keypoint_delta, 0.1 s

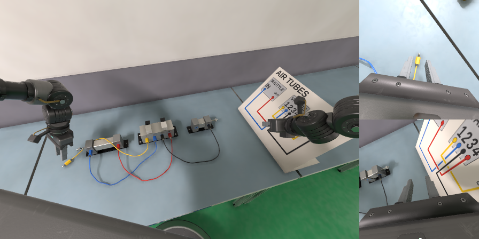R 379 494 398, -4 75 66, 100 0 6, 32. L -513 599 309, -26 89 -38, -82 1 58, 32. Base. Head 12 50. Camera 672, 0 76 65, 100 0 0

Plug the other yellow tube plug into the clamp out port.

R501501500 L500513500500500500500500500 E500500
